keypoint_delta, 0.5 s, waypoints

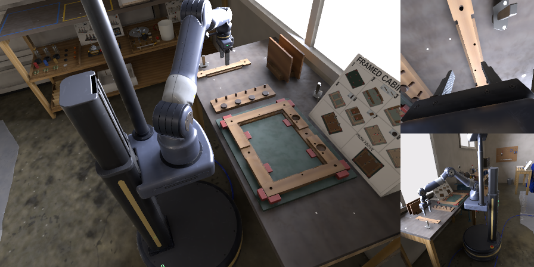R 48 759 1194, 0 100 0, -29 0 96, 66. Base. Camera 846, -8 74 67, 99 10 0

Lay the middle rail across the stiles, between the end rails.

R492544525501501500501500500 B500500500
